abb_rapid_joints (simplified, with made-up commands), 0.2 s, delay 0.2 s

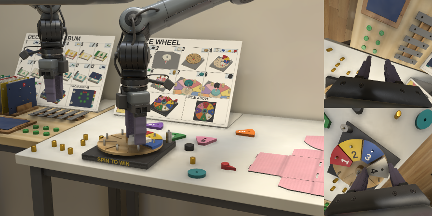R joints 74 9 -119 117 -68 -28 62, 228 -38 66, 0 0 -100, -71 -71 0, 57. L joints 88 59 -120 113 -61 -13 60, 379 321 109, 0 0 -100, 99 17 0, 38. Torso joints 597. Base. Camera -765 -542 421, 89 39 -24, 40 -92 -1
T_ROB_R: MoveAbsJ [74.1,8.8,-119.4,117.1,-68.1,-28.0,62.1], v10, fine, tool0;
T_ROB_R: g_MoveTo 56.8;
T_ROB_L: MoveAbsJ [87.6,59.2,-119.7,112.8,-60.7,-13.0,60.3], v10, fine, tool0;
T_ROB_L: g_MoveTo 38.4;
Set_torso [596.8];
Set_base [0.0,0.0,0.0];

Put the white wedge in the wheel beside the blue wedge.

T_ROB_R: MoveAbsJ [73.2,8.8,-120.1,116.4,-67.5,-28.9,61.3], v40, fine, tool0;
T_ROB_R: g_MoveTo 46.8;
Set_base [-0.1,0.1,0.0];
